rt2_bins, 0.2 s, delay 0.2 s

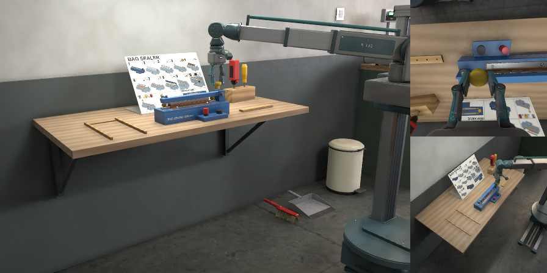R 624 -558 979, 0 0 -100, 100 -1 0, 37. Base. Camera 1687 866 1227, -55 -79 -27, -82 58 -1

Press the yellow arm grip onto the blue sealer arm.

0 166 121 131 128 128 128 182 128 128 128
